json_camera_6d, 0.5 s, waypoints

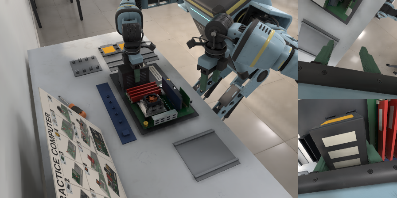R -66 -109 1126, 2 75 66, 40 60 -69, 63. L 214 -58 888, 2 75 67, 72 -47 51, 60. Base. Camera 732, -2 -75 -66
{"right": {"position": [-0.066, -0.109, 1.126], "rotation": [0.917, -0.276, 0.289, 0.399, 0.604, -0.690], "gripper": 0.063}, "left": {"position": [0.214, -0.058, 0.888], "rotation": [-0.691, -0.471, 0.548, 0.722, -0.471, 0.506], "gripper": 0.060}, "base": [0.000, 0.000, 0.000]}

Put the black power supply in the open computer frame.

{"right": {"position": [-0.065, -0.108, 1.127], "rotation": [0.913, -0.278, 0.299, 0.408, 0.594, -0.693], "gripper": 0.050}, "left": {"position": [0.213, -0.057, 0.888], "rotation": [-0.690, -0.472, 0.548, 0.723, -0.471, 0.505], "gripper": 0.060}, "base": [0.000, -0.001, 0.000]}
